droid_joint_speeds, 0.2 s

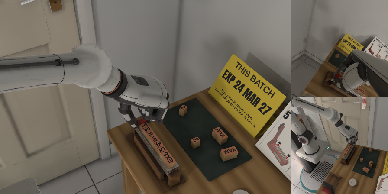R joints -17 -18 133 -29 36 22, 498 115 846, 0 0 -100, 100 0 0, 7, tips 22 46 176, 22 84 178, 9 64 89, -15 61 79, -31 60 72. Torso joints 306. Base. Camera 228 -416 1528, 33 63 -71, 88 -47 0

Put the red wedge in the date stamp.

[0.00, 0.02, 0.00, 0.00, -0.03, 0.01, 1.00, 0.000, 0.000, 0.000, 0.000, 0.000, 0.000, 0.000, 0.000, 0.000, 0.000, 0.000, 0.000, 0.000, 0.000, 0.000, 0.000, 0.000, 0.000, 0.00]
